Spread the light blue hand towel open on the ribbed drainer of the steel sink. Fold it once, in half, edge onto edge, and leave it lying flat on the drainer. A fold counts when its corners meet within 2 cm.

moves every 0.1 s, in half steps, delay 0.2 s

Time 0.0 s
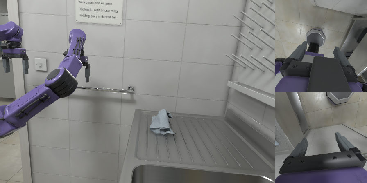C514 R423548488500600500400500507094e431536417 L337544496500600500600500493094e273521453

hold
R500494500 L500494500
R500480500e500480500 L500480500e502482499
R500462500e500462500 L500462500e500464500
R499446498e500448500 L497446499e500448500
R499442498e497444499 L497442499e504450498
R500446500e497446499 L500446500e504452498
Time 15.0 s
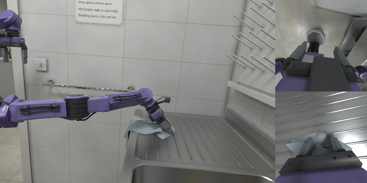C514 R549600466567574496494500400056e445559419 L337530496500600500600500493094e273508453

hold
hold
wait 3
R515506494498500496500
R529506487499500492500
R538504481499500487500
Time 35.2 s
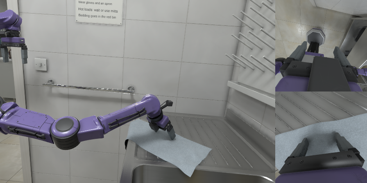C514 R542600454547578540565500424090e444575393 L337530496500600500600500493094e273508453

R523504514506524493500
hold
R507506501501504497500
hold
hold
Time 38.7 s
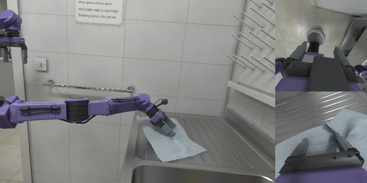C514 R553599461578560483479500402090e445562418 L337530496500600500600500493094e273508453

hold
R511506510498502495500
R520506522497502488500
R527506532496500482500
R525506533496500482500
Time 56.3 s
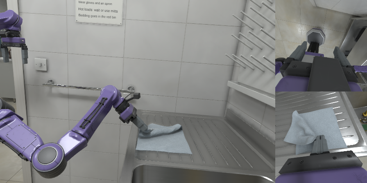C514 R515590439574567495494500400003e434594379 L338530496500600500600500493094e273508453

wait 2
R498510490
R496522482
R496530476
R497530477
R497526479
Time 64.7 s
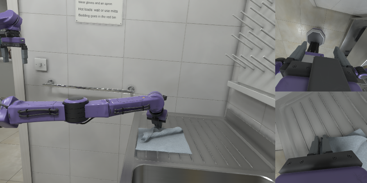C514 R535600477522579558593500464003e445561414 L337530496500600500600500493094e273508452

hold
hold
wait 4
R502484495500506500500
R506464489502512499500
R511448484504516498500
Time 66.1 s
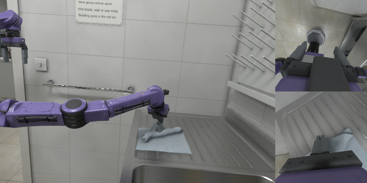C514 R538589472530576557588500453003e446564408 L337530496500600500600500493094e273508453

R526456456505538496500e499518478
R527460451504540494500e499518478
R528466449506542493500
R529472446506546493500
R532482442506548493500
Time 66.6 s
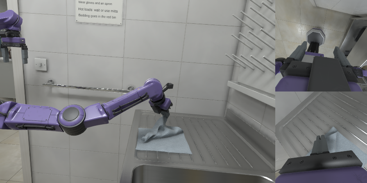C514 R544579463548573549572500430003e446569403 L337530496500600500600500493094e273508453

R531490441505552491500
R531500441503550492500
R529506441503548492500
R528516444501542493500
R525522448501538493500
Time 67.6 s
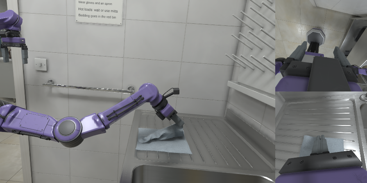C514 R556581438576565510514500401003e445577398 L338530496500600500600500493094e273508452

hold
R498500501
hold
R500502500500502500500
R504512489499506498500
R511524480499512498500
R514536472499514498500
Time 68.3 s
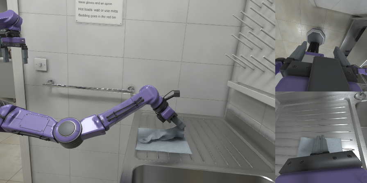C514 R557582437576564508511500401003e444577398 L338530496500600500600500493094e273508452

R516538471499514498500
R514536472501514497500
R514530477501512497500
R511530480501510497500
R509530481499508498500
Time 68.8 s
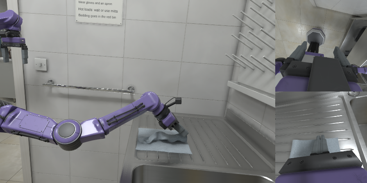C514 R560590431578563500500500400003e444579397 L338530496500600500600500493094e273508452

R508530483499508498500
R506526484499508498500
R504518489
hold
hold
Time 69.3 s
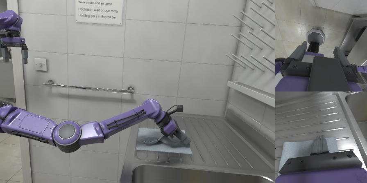C514 R562597428578562495494500400003e444581397 L338530496500600500600500493094e273508452

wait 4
R502500499
hold
hold
hold
R498498496500500500510
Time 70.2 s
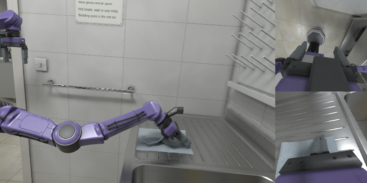C514 R562597427578562495494500400003e444581397 L337530496500600500600500493094e273508452

R498498496500500500522
R499498494
R499496494500500500512
hold
R498494495
R496476495
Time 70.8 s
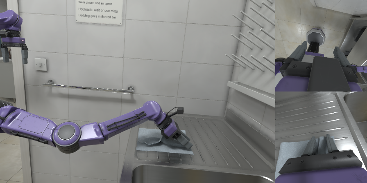C514 R562597426578562495494500400037e444581397 L338530496500600500600500493094e273508452

R492456497
R487438499
R480434500500500500505
R469440505
R456452509500500500505
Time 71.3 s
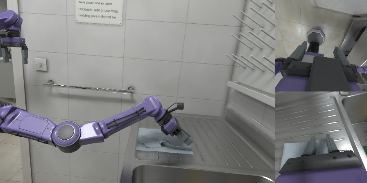C514 R561591425578562495494500400037e444580396 L338530496500600500600500493094e273508452

R437466517500498504500
R419474525499496507504
R403482532500494509500
R393484536500494511505
R389486536500494511500
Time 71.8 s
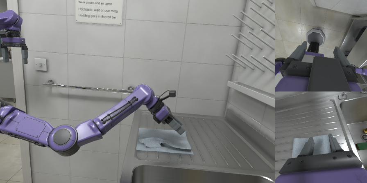C514 R548580429577564496496500400051e442584390 L338530496500600500600500493094e273508453

R387486536500494511505
R387488536500492511500
R393488536500494511500
R426492526500496509500
R463496514
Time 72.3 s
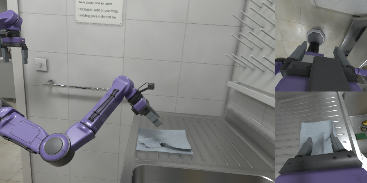C514 R523576437573569501501500400061e439586383 L337530496500600500600500493094e273508453

hold
hold
hold
R505514481499500503510
R510528463501500506520
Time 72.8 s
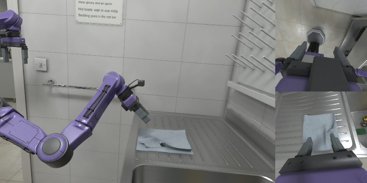C514 R516575439571571501502500400061e439585382 L338530496500600500600500493094e273508452

R515540450500500509500
R516544447500500511510
R516542447500500509500
R513540451500500509500
R509526466
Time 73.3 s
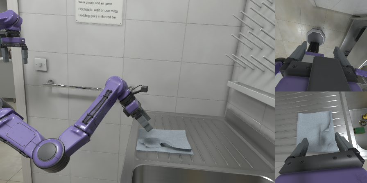C514 R518581432567574501502500400091e436589379 L338530496500600500600500493094e273508452

hold
R501502497
hold
hold
R507500501497468508492
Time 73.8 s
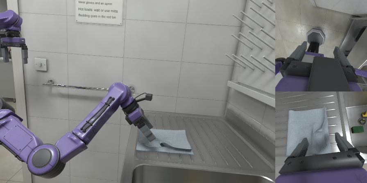C514 R520587425564577501502500400091e434592377 L338530496500600500600500493094e273508452

R514502503494434516485
R521502502490410522500
R519502503490404522493
R518504501489404520500
R516508502488404518494
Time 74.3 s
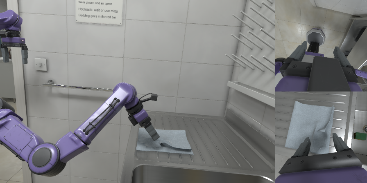C514 R522587426555582517533498406076e435590377 L337530496500600500600500493094e273508452

R515514500485404515500
R515518500483408512495
R513518499487426506500
R508514499490446502500
R507512495492462501500
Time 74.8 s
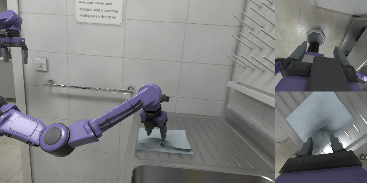C514 R526589426520591537589499453058e442574384 L338530496500600500600500493094e273508452

R507508495492466501500
R512504493493468499500
R506508499494472501500e508456573
R499510503496482502500e504468553
Re502486525
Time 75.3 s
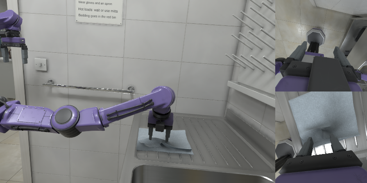C514 R529592425505593535599499489058e446562400 L338530496500600500600500493094e273508452

R497502499498498501500
hold
hold
hold
R502506499
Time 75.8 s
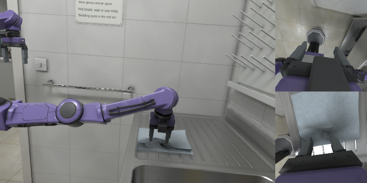C514 R528593425501594534600500495058e446560403 L338530496500600500600500493094e273508452

R502516499e498510486
R502524499e497514479
R499528498e497516473
R498528501
R498526501
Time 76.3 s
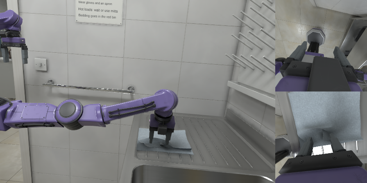C514 R529596425502594534600500495058e446561401 L337530496500600500600500493094e273508452

R498518501
hold
hold
hold
hold
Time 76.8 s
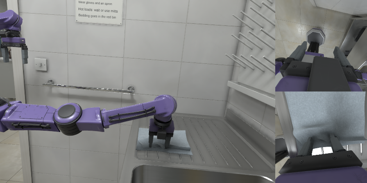C514 R528600425502594534600500495057e445564398 L338530496500600500600500493094e273508452

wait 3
R497500499
R494500501500500500508
R489500500
R489500500500500500516
R488500499
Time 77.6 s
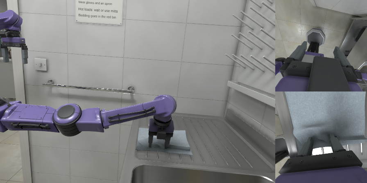C514 R528600425502594534600500495065e445565395 L337530496500600500600500493094e273508452

R487500501500500500508
R487500501
R489500500500500500508
R491500500
R496500500
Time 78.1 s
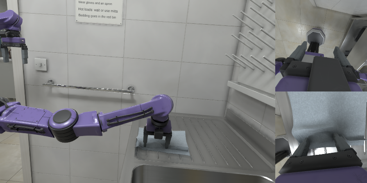C514 R525600425502594534600500495089e444567390 L337530496500600500600500493094e273508452

hold
hold
hold
R500484500
R498466501
R495456502502506499500
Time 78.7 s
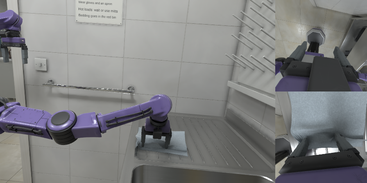C514 R525600425502594534600500495089e444567389 L337530496500600500600500493094e273508452

R490456502503516497500
R486462502508540492500
R480468504513564490500
R474472505519580487500
R469474505521586489500
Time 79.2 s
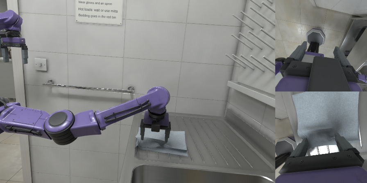C514 R523591426510593536598497480089e441570381 L337530496500600500600500493094e273508452

R467474506521586489500
R467476504519586487500
R468474501519586487500
R470476500517582488500
R478482501514558492500
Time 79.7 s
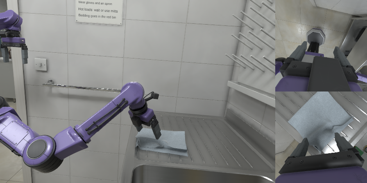C514 R517586426539586533569496428089e434583371 L337530496500600500600500493094e273508452

hold
hold
hold
hold
R527504521500510500493
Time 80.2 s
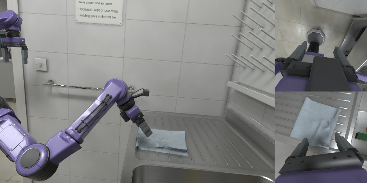C514 R513583427555581521536500407089e432587369 L337530496500600500600500493094e273508452

R554508544499522498485
R575514561501530497500
R579514566500532496492
R575516561500532496500
R568516555500532496497
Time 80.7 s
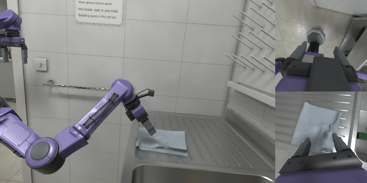C514 R522585434558580514524500403066e438583379 L338530496500600500600500493094e273508452

R560528548500528496500
R553540542501526497497
R544550535501522497500
R534550529501520497500
R521546519501514497500
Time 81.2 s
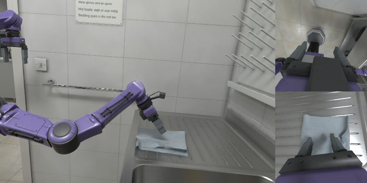C514 R537591445561579501501500400060e444575394 L337530496500600500600500493094e273508452

R513538510
R514524507501498497500
R520508506500490496500
R525502507499488494500
R529502507501486493500
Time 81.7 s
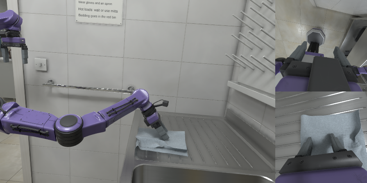C514 R541600449562578497494500400060e445574397 L337530496500600500600500493094e273508452

R530502509500486491500
R527498506501488493500
R516480502500492496500
R502458495
R485440487
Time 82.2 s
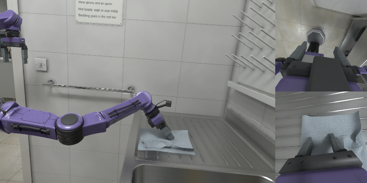C514 R547599450566575503504500400060e445573399 L337530496500600500600500493094e273508452

R472438475499500498511
R457448462
R446462447500502500519
R436468434500504500500
R431470428498504501509
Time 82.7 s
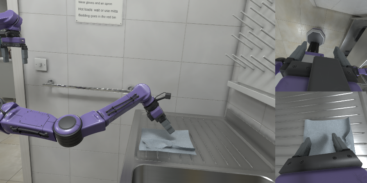C514 R542588446567574504506500400081e444577393 L337530496500600500600500493094e273508452

R426468426498504501500
R428470431498504501500
R450480452
R476492476
hold
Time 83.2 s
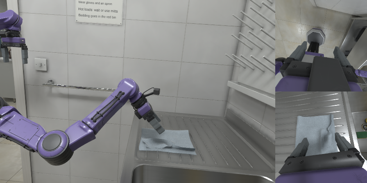C514 R527581430567574502503500400090e438584378 L337530496500600500600500493094e274508452

R500502500501502502500
hold
hold
R537510504500494504476
R578522507500490509460
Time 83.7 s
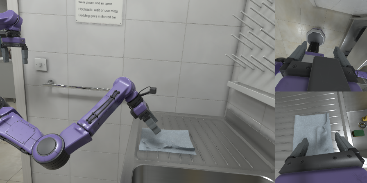C514 R526580429567574501502500400090e438584378 L338530496500600500600500493094e273508452

R609530509499486512464
R611532510499486512474
R600532509498486510500
R582534508500488509500
R559544505501490506500
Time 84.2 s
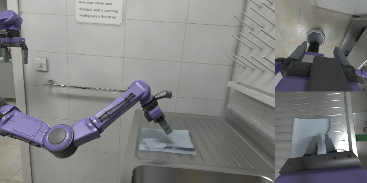C514 R544586430560580506510500401025e444575392 L338530496500600500600500493094e273508452

R540552502500492504500
R519552498498494505500
R501542497499494507500
R479526496498496510500
R463512495499496512500
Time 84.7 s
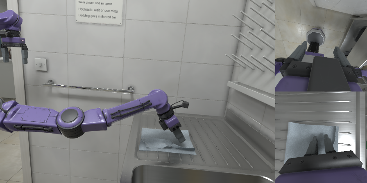C514 R555597431555583509517500401025e446568402 L338530496500600500600500493094e273508452

R454502494497498514500
R454500494497498514500
R454500494496498517500
R454502494496498517500
R452500495498496516500
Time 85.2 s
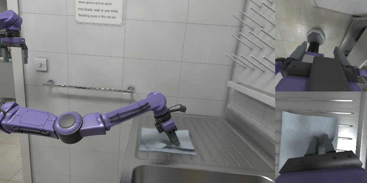C514 R546599430546588509519500402025e445573396 L338530496500600500600500493094e273508452

R456500493497498514500
R470500496498498510500
R484500498
hold
hold
